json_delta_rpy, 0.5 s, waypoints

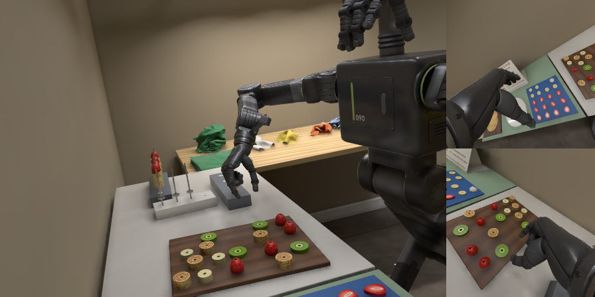R 408 -135 114, -8 36 -93, 98 22 0, 31, tips 15 15 124, 15 78 126, 7 43 74, -10 40 66, -21 39 60. L 362 328 484, 0 0 -100, -100 1 0, 96, tips 15 12 123, 21 -106 124, 4 -106 125, -13 -107 122, -28 -104 102. Base. Camera 785 761 480, -33 -91 -23, -92 37 -13

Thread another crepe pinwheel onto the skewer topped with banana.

{"right": {"position": {"x": 22.2, "y": 106.1, "z": -44.9}, "rotation": {"roll": -0.1, "pitch": 0.1, "yaw": 7.0}, "thumb": {"thumb_x": 0.1, "thumb_y": -0.1, "thumb_z": 0.0}, "index": {"index_x": 0.0, "index_y": -0.1, "index_z": 0.0}, "middle": {"middle_x": 0.0, "middle_y": 0.7, "middle_z": -0.4}, "ring": {"ring_x": 0.0, "ring_y": 0.0, "ring_z": 0.2}, "little": {"little_x": 0.5, "little_y": 0.1, "little_z": -0.8}}, "left": {"position": {"x": 0.7, "y": 1.1, "z": -0.6}}, "base": {"forward": 0.1, "left": 0.2, "turn_left": 0.0}}
